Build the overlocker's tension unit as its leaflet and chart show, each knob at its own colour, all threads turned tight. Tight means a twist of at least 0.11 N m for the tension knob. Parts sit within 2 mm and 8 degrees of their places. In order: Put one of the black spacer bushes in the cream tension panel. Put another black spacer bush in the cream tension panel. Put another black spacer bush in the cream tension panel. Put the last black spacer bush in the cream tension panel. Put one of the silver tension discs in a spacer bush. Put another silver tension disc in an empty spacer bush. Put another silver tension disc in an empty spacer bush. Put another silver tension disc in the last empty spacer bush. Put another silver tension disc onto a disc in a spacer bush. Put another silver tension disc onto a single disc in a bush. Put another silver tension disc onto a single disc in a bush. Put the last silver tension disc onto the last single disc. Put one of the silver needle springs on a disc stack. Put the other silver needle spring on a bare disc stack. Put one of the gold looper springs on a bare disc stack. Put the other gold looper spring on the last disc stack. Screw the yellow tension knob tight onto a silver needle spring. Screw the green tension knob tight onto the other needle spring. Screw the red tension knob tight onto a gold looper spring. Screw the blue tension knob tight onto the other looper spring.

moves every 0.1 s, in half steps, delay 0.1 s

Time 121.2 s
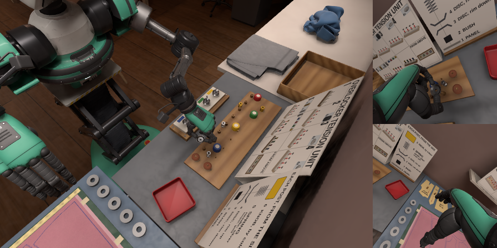C555 R428602296499600501577501436096t515488623i521606624m504606625r487607622l472604602e335595303 L506661351498600496413501548013t517474607i517434608m507456564r490457557l478459552e496632449

L458492588499522503500e504494602
L459496586499522503500e500488601
L465498573499518503500e497482588
L473500556499514503500e495484569
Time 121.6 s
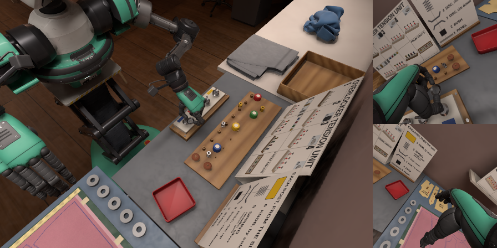C555 R428602296499600501577501436096t515488623i521606624m504606625r487607622l472604602e335594303 L498659369497600494421501561013t517474607i517434608m507456564r490457557l478459552e496630469

L484500535501510502500
L492500518501506502500
hold
L499500503
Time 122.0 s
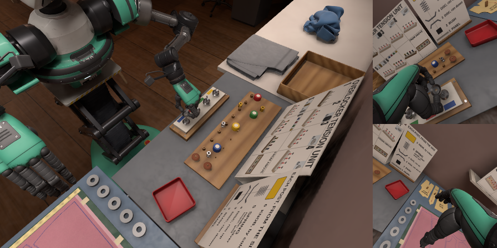C555 R428602296499600501577501436096t515488623i521606624m504606625r487607622l472604602e335595303 L496660374496600494424500565013t517474607i517434608m507456564r490457557l478459552e495628476

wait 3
L500502500
L500504500
L500506500
L500508500
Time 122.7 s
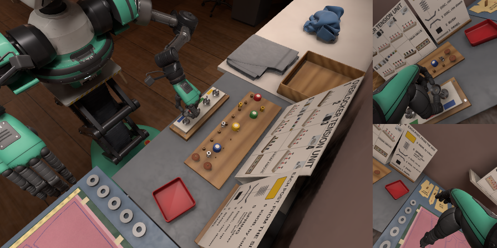C555 R428602296499600500577501436096t515488623i521606624m504606625r487607622l472604602e335595303 L496660374495600495424500565013t517474607i517434608m507456564r490457557l478459552e495628476

L500508500
L500506500
L498508501
L498510501t499497497
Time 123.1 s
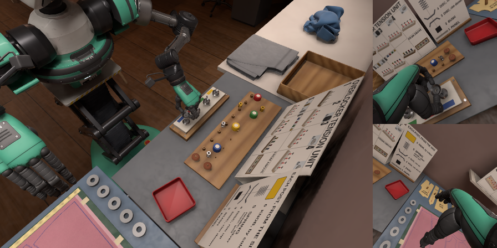C555 R428602296499600500577501436096t515488623i521606624m504606625r487607622l472604602e335595303 L496662374496600495424500565013t517474607i517434608m507456564r490457557l478459552e495629476

L500510500
L500510500
L500512500
L500512500
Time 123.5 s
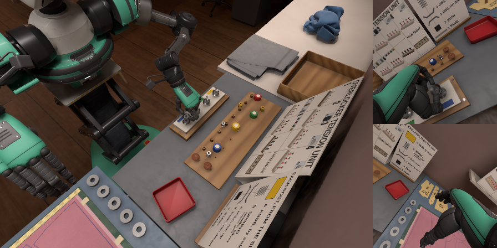C555 R428602296499600500577501436096t515488623i521606624m504606625r487607622l472604602e335595303 L496665374496600495424500565013t517473606i517434608m507456564r490457557l478459552e494629476

L500510500
L500510500
L500512500
L500512500
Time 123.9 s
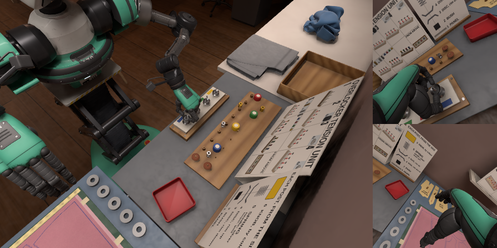C555 R428602296499600500577501436096t515488623i521606624m504606625r487607622l472604602e335595303 L496667374495600495424500565013t517473606i517434608m507456564r490457557l478459552e494630477

L500510500
L500510500
L500508500
L500506500
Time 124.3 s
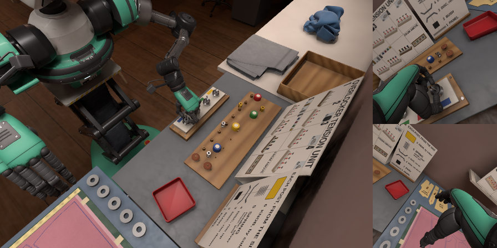C555 R428602296499600500577501436096t515488623i521606624m504606625r487607622l472604602e335595303 L496670374495600495424500565013t517473606i517434608m507456564r490457557l478459552e493631477

hold
hold
hold
L500500500t500499500i501503499
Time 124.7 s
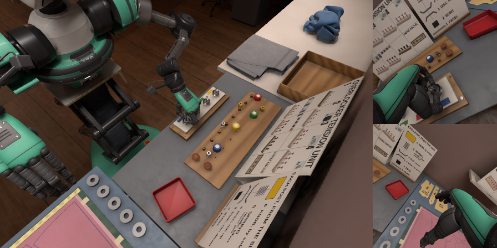C555 R428602296499600500577501436096t515488623i521606624m504606625r487607622l472604602e335595303 L496670374495600495424500565013t517473606i517434608m507456564r490457557l478459552e493631477

Lt500499500i500501500
Lt500501500i500499500
L500498500t500502500i500498500
L500496500t500503500i500497500
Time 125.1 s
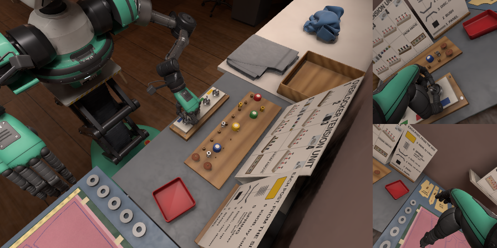C555 R428602296499600500577501436096t515488623i521606624m504606625r487607622l472604602e335595303 L496670374495600495424500565015t517474606i517433608m507456564r490457557l478459552e493631477

L500490500t499506500i499493500m500500503r500501502l500500502
L500478500i499494499m500500506r500502504
L501466502t500503500m500501507r500500504l500502505
L499454503i500499499m500500506r500500504
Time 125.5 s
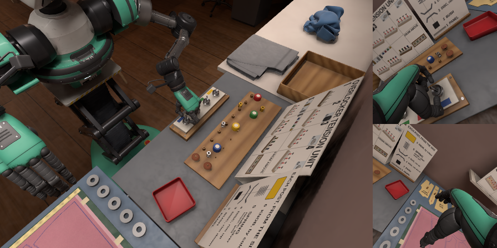C555 R428602296499600500577501436096t515488623i521606624m504606625r487607622l472604602e335595303 L496667374496600494424500565023t516479606i516427608m507456569r490459560l478459554e494630477

L498450501r500499503l500500503
L499466498r500500502l501500502
L500488500m499500501r500500502
hold
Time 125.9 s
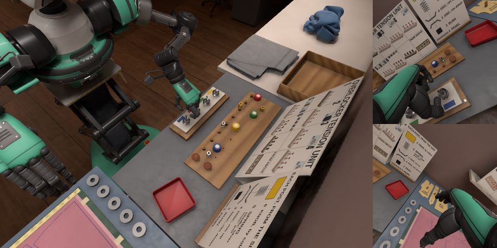C555 R428602296499600500577501436096t515488623i521606624m504606625r487607622l472604602e335595303 L496659374496600495424500565023t517480606i517426607m507456573r490458564l479461558e495628475

Lm500500501r500501501l500500501
Li500500501
Lt500502504i499497506
Lt502510513i498487514
Lt500521517i498476516r500500501
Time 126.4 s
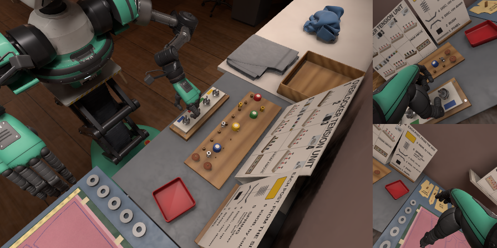C555 R428602296499600500577501436096t515488623i521606624m504606625r487607622l472604602e335595303 L496659374496600495424500565029t517483612i515421615m506456574r490459565l479461559e495628475

Lt499527512i500474509
Lt498522503r500501501
Lt498511499i501494499
Lt498504499
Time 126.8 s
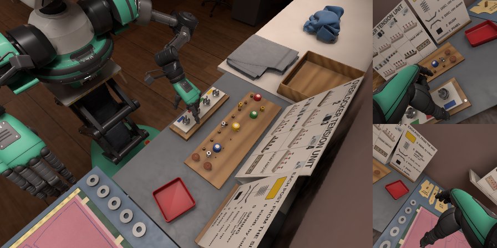C555 R428602296499600500577501436096t515488623i521606624m504606625r487607622l472604602e335595303 L496659374495600495424500565070t516511623i515395624m506456574r490460566l479461559e495628475

Lt499502500
L504498500t500493501i500502501
L523488499500504500500t500487502i500508502
L548480500501510497500t500485501i500511502
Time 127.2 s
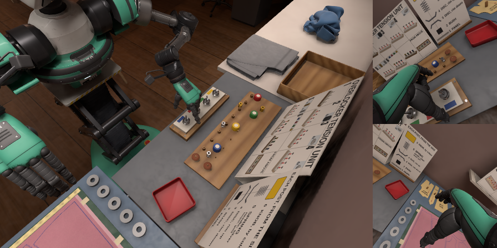C555 R428602296499600501577501436096t515488623i521606624m504606625r487607622l472604602e335595303 L499657374496600495425500566059t515502625i515400625m506456574r490460566l479461559e495628476

L576480502503516497500t500488500i500512501
L598486502503520497500t500490500i500511500e510470513
L607498502503520497500t500489500i500509500e509474507
L604510501502520495500t500486500i500510500
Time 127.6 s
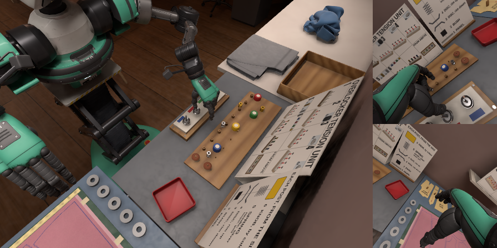C555 R428602296499600500577501436096t515488623i521606624m504606625r487607622l472604602e335595303 L517655374497600498434500575040t515490625i515413626m506456574r490460566l479461559e497622478

L589518501502518495500i500510500
L567522501503514497500t500491500i500510500
L543518500501508497500t500492500i500511500
L524512501499504498500t500500499i500504499
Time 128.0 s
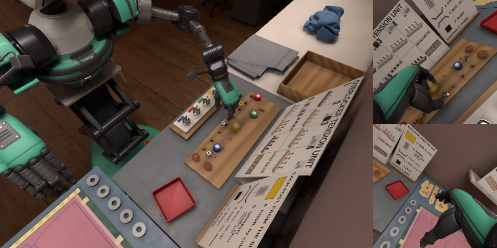C555 R428602296499600500577501436096t515488623i521606624m504606625r487607622l472604602e335595303 L532659374499600500442499582021t515477625i515426626m506456574r490460566l479461559e498622476

Lt501495498i501508498m500500498r500499498l500500499
L503502501t500498500i500505500m499500500r500499500l501500500
Lt500497500i500504500m500500499r500500499
Lt500496499i500505499m500500497r500500497l500500498
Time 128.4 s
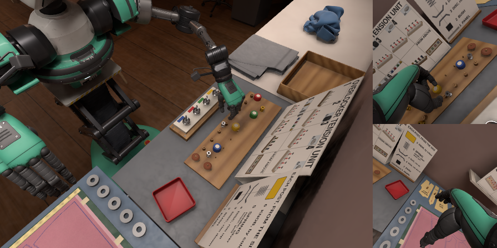C555 R428602296499600500577501436096t515488623i521606624m504606625r487607622l472604602e335595303 L534660374500600500443500582015t515474624i516432625m506456573r490459566l479461559e498622476

L497504499t500501500i499500500m500500501r500500501l500500501
L497524497t500498500i500503500m500500501r500500501l500500501
L497548497t499502501i499498501m500500502r500500502
L497560497t500498500i500502500
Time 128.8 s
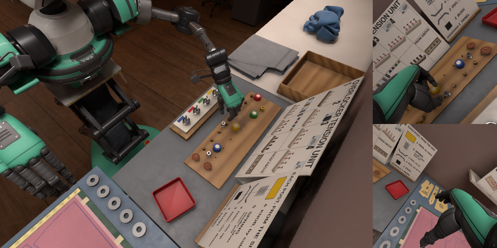C555 R428602296499600500577501436096t515488623i521606624m504606625r487607622l472604602e335595303 L533666374500600500443500582012t515473624i515434625m506457573r490460566l479461559e497624476

L497556499t500501500i500498500m500500501
L498538501t500501500i500499500
L498522501
hold
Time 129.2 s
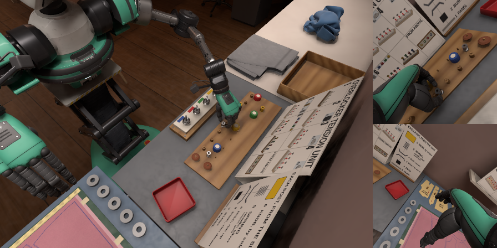C555 R428602296499600500577501436096t515488623i521606624m504606625r487607622l472604602e335595303 L533674373500600500443500582014t515473624i515433625m506457574r490460566l479461560e496627476

L500502500
hold
Lt500496500i500505500
hold
Li500505500
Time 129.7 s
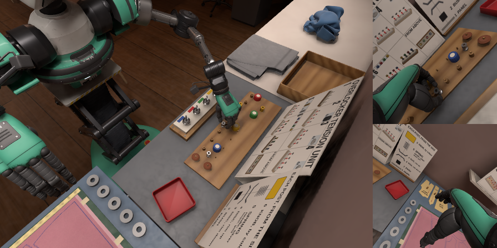C555 R428602296499600500577501436096t515488623i521606624m504606625r487607622l472604602e335595303 L533675373500600500443500582009t515471624i515436625m506457574r490460566l479461560e496627476

Lt500497500i500505500
Lt500497500i500505500
Lt500497500i501505500
Lt500501500i500502499
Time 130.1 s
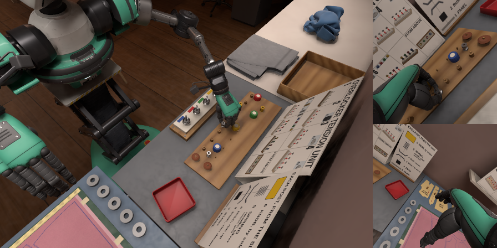C555 R428602296499600500577501436096t515488623i521606624m504606625r487607622l472604602e335595303 L533675373500600500443500582005t515469624i516441626m506457574r490460566l479461560e496627476

Lt500496499i501506498m500500499r500500499l500500499
Lt501491498i502509497m500500497r500500497l500500497
Lt501489497i501508497l501500497
Li501509497m500500497r500500497
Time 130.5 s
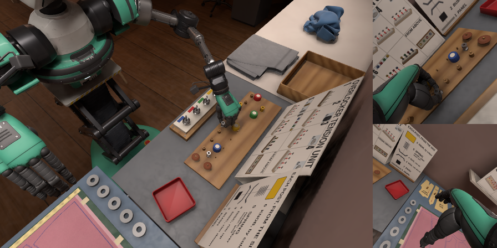C555 R428602296499600500577501436096t515488623i521606624m504606625r487607622l472604602e335595303 L533675373500600500443500582003t515468624i516442625m506456572r490460563l479461557e496627476

Lt501490497m500500497r500500497l501499498
Lm500500497l500500498
Lm500500497r500500497l500500498
Lm500500497r500500497l500500498
L500488500
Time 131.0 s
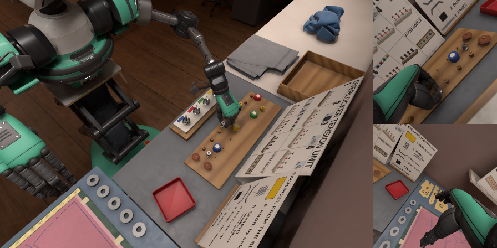C555 R428602296499600500577501436096t515488623i521606624m504606625r487607622l472604602e335595303 L533675373500600500443500582003t516467624i516442625m507456568r491460559l479460554e496627476

L498468501m500500497r500499498l500499498
L497448514
L495432536m500500497r499499498l500499498
L495432562
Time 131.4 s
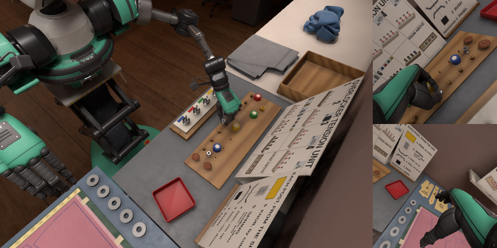C555 R428602296499600501577501436096t515488623i521606624m504606625r487607622l472604602e335595303 L532665377500600499443500582003t516467624i516442625m507456564r490459557l479459552e496623479

L491442585
L490458599m500499499r500498499l500499500
L489472606
L490484599
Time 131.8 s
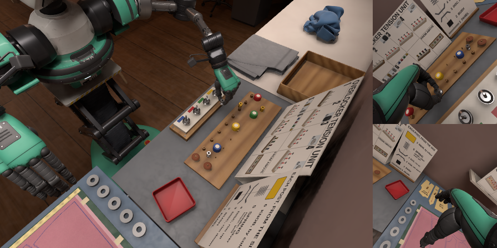C555 R428602296499600501577501436096t515488623i521606624m504606625r487607622l472604602e335595303 L531656394500600499443501582003t516467624i516442625m507455563r490458556l478458551e491609498

L492492581503502501500
L495498556
L498500531
L500500515
